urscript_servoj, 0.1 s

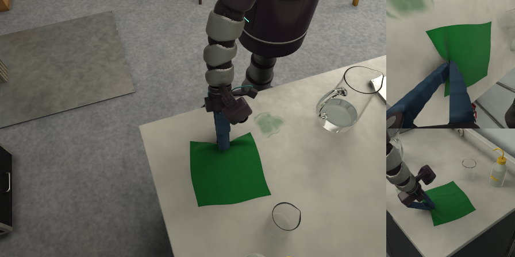R joints -22 20 -24 24 115 10 -31, 414 481 863, 6 45 -89, 14 88 46, 1. Torso joints 324. Camera 624 867 1680, -14 -50 -85, -95 32 -2
servoj([-0.3818, 0.3509, -0.4251, 0.4126, 2.0153, 0.1706, -0.5388])
rq_move(253)
set_torso([0.324])

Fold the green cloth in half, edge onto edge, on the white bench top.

servoj([-0.5057, 0.3533, -0.3099, 0.4035, 1.5612, 0.1314, -0.2151])
rq_move(254)
